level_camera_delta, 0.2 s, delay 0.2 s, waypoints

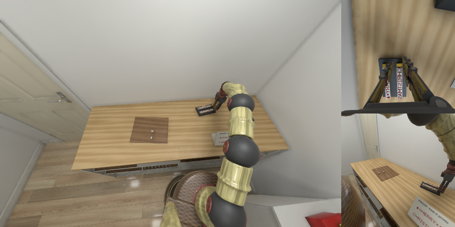R 438 927 676, -1 100 1, 28 1 -96, 28. Base. Camera 1834, 0 84 55, 100 0 0

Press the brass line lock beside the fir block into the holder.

R490485539500500500500 B500501500
